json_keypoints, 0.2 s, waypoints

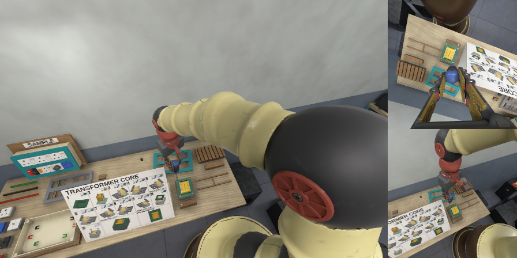R 416 178 1051, -1 0 -100, -41 91 0, 31. Base. Camera 51 176 1687, 64 -15 -75, -22 -97 0
{"arm": {"points": [416.6, 178.6, 1171.3, 426.1, 154.9, 1051.3, 405.5, 201.3, 1051.3]}, "base": [0.0, 0.0, 0.000]}

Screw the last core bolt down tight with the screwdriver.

{"arm": {"points": [416.3, 179.4, 1171.7, 433.5, 164.3, 1051.7, 397.9, 192.6, 1051.7]}, "base": [0.1, -0.2, 0.000]}
